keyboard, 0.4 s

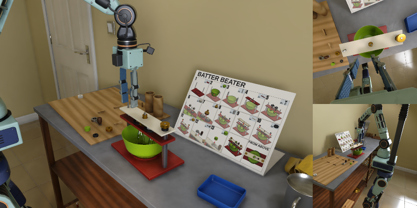R -96 326 813, -1 100 1, 64 1 -77, 46. Base. Camera 559, 0 39 92, 100 0 0

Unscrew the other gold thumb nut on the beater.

> d75 s57 e30
